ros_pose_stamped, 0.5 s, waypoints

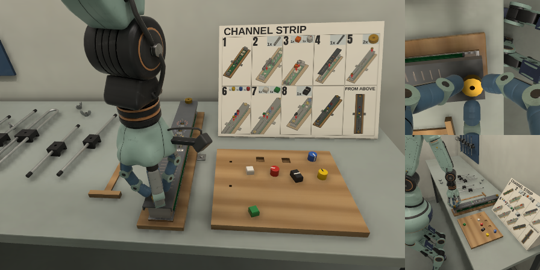R 258 -11 67, 0 0 -100, -95 33 0, 22, tips 0 -19 147, 17 9 147, -16 9 146. Base. Camera -8 -226 404, 76 34 -56, 38 -92 -5
pose: {position: {x: 0.2580, y: -0.0112, z: 0.0671}, orientation: {x: 0.580, y: -0.814, z: -0.001, w: 0.001}}
gripper: {position: 0.0217}
thumb: {thumb_x: 0.0000, thumb_y: -0.0189, thumb_z: 0.1468}
index: {index_x: 0.0168, index_y: 0.0091, index_z: 0.1469}
middle: {middle_x: -0.0163, middle_y: 0.0088, middle_z: 0.1462}
base: {forward: 0.0000, left: 0.0000, turn_left: 0.000}

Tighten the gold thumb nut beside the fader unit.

pose: {position: {x: 0.2581, y: -0.0112, z: 0.0595}, orientation: {x: 0.600, y: -0.800, z: -0.001, w: 0.001}}
thumb: {thumb_x: 0.0000, thumb_y: -0.0184, thumb_z: 0.1466}
index: {index_x: 0.0167, index_y: 0.0091, index_z: 0.1469}
middle: {middle_x: -0.0157, middle_y: 0.0082, middle_z: 0.1462}
base: {forward: -0.0007, left: 0.0000, turn_left: 0.000}
